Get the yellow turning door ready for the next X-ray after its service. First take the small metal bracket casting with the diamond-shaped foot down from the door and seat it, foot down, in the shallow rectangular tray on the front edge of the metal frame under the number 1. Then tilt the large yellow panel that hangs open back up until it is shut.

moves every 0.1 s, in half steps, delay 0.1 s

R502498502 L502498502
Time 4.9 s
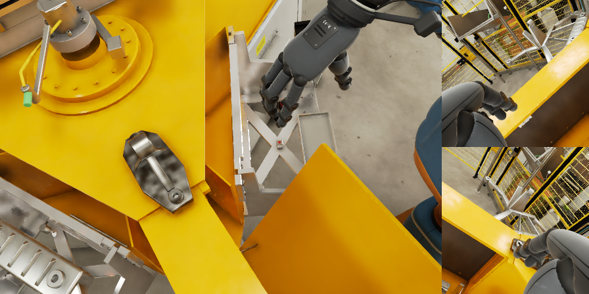C558 R521624345500600500409500458096t517487622i529606624m506607625r482607621e555609426 L571613271500600500591500542096t517513622i529394624m506393625r482393621e637616243

hold
R504498497498500498500
R502500491493500497500
R501502486489502494500
R503502481484502491500e498502498
R501502473479502488500e498502498
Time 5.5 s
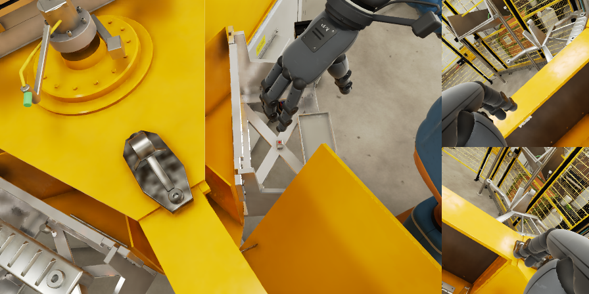C558 R521624342504600494409501459096t517487622i529606624m506607625r482607621e554609426 L571613271500600500591500542096t517513622i529394624m506393625r482393621e637616243

R501500469475504484500e493506497
R499500464470506481500e491508498
R499496460465508478500e491510498
R498492456463510474500e489512496
R493488452460512471500e489512496
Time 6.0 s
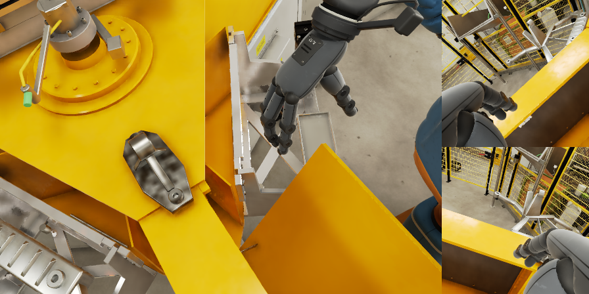C558 R521624331518594470408505462096t517487622i529606623m506607625r482607621e553611426 L571613271500600500591500542096t517513622i529394624m506393625r482393621e637616243

R489482451455514466500e489512496
R485474452450516462500e487516498
R478468457448520461500e487516498
R468460461445522457500e487516498
R457454467442524452500e487518498
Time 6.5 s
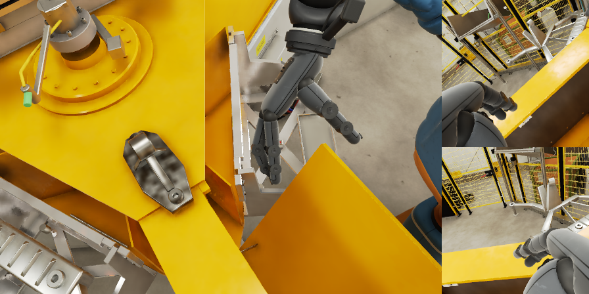C558 R516617315538557427408524470096t517487622i529606623m506607625r482607621e550615425 L571613271500600500591500542096t517513622i529394624m506393625r482393621e637616243

R445446478438528448500e486520499
R431444488437530446500e487520498
R417444501435532445500e485520497
R406446517433534445500e485520497
R393452536431536444500e487522496
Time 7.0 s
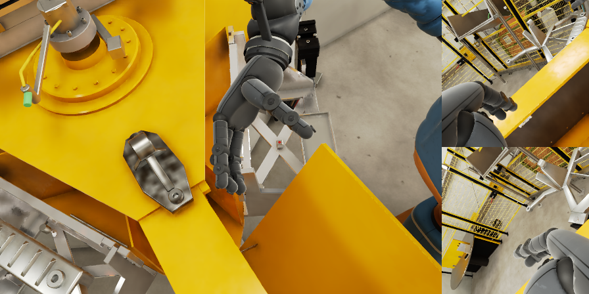C558 R496600310525486404420552471096t517487622i529606623m506607625r482607621e546620425 L571613271500600500591500542096t517513622i529394624m506393625r482393621e637616242

R384458554428536442500e487522494
R379468571426538440500
R379478581421538435500
R392488579416532432500
R418500562419522434500
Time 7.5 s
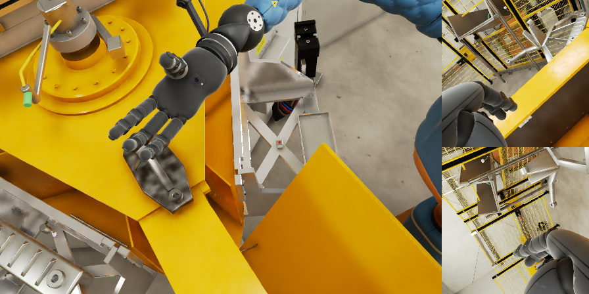C558 R461590329468427440443566450096t517487622i529606623m506607625r482607621e543624423 L571613271500600500591500542096t517513622i529394624m506393625r482393621e637616243

R444506539423514437500
R461512521428508438500
R468518516430506440500
R471526518430510442500
R475532521429514444500e501500459
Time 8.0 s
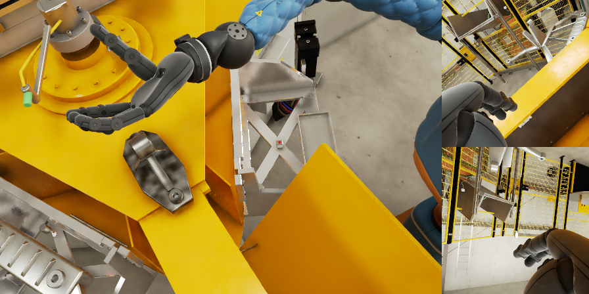C558 R444594340420439498470542414096t517487622i529606623m506607625r482607621e543625415 L571613271500600500591500542096t517513622i529394624m506393625r482393621e637616243

R480540524429516444500e501498463
R484546525431518446500e502498465
R492552522433520447500e504498465
R501556516438522450500e504502465
R510554510443522454500e502502467
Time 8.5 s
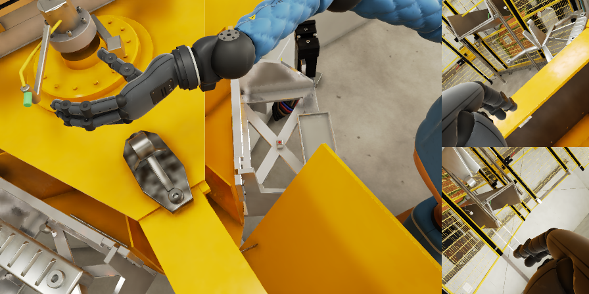C558 R438609348407499536464496407096t517487622i529606623m506607625r482607621e544624407 L571613271500600500591500542096t517513622i529394624m506393625r482393621e637616243

R517556503445522455500e502502467
R520552500450522458500e502502469
R526550495456520461500e503504471
R528544495461520464500e503504473
R529538493466518468500e503504473
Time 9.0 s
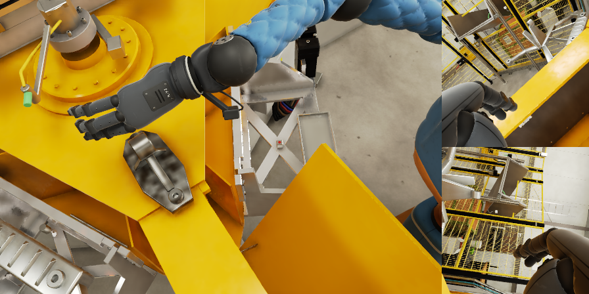C558 R443627347426553541440474425096t517487622i529606623m506607625r482607621e545624401 L571613271500600500591500542096t517513622i529394624m506393625r482393621e637616243

R529532493470516471500e504504477
R529526491475514476500e502504479
R525522491478512480500e503504481
R521518494483510483500
R518512497488508488500
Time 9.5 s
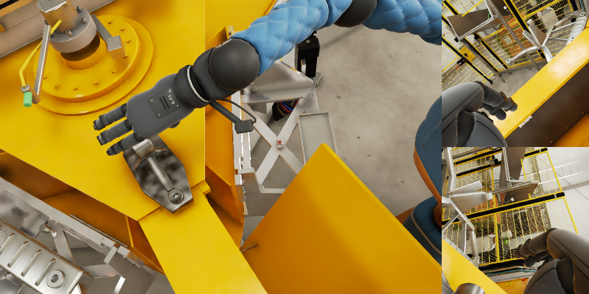C558 R450636344447578533424473441096t517487622i529606623m506607625r482607621e545624398 L571613271500600500591500542096t517513622i529394624m506393625r482393621e637616243

R514506497492506491500
R510504500
R506500501498500498500
hold
R503498506500500500500
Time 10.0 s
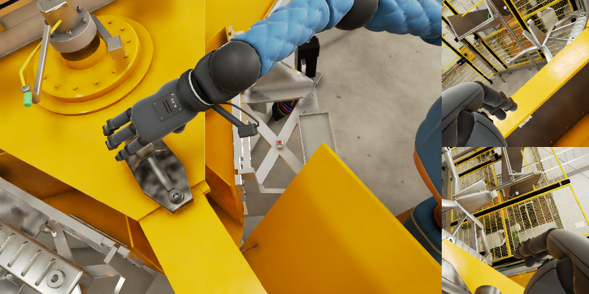C558 R452638343453583530420475445096t517487622i529606623m506607625r482607621e545624397 L571613271500600500591500542096t517513622i529394624m506393625r482393621e637616243

hold
hold
hold
R507496503
R509496504
hold
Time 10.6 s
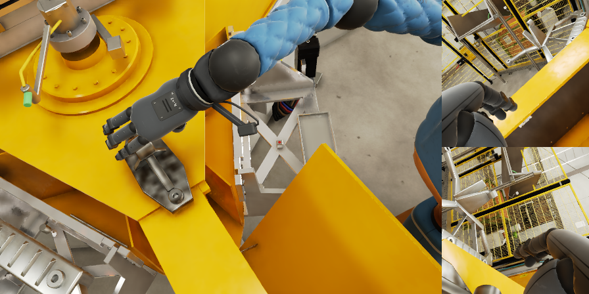C558 R452638343453583530420475445096t517487622i529606623m506607625r482607621e545624398 L571613271500600500591500542096t517513622i529394624m506393625r482393621e637616243

R505496505
hold
hold
R501506504t500503501i500497501m500496500r500496500
R495514507t500504501i500496501m500495500r500495500
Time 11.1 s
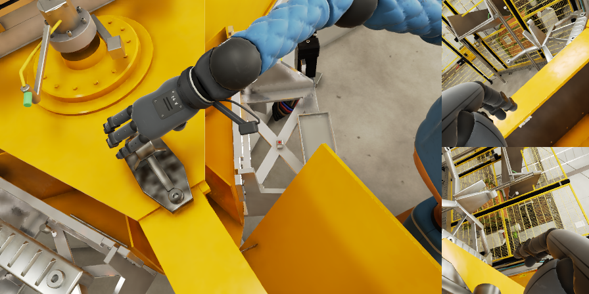C558 R452638343453583530420475445096t517488622i529605624m506606625r482606621e545624398 L571613271500600500591500542096t517513622i529394624m506393625r482393621e637616243

R490522510t500504501i500496501m500495500r500495500
R486526513t500504501i499494500m500495500r500495500
R482530513498500502500t500507500i499494500m500495500r500495500
R482532513i500495500m500495500r500495500
R486530513500498502500t500505500i500495500m500495500r500495500
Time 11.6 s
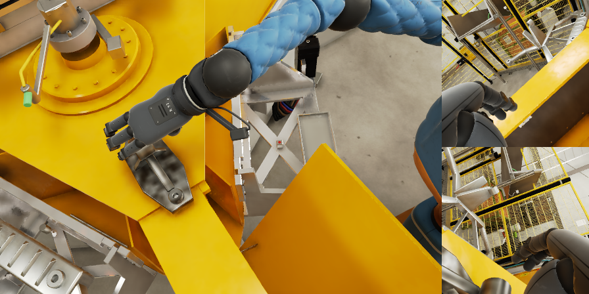C558 R447646346452583530420474446083t517497623i528596625m506597625r483597621e543628400 L571613271500600500591500542096t517513622i529394624m506393625r482393621e637616243

R488528512t500506500i500495500m500495500r500495500
R490522510t500506500i500495500m500495500r500495500e495512495
R491518508t500506500i500495500m500495500r500495500e499510492
R495510505t499506500i500495500m500495500r500495500
R499508504t499505500i500495500m500495500r500495500 L504498501
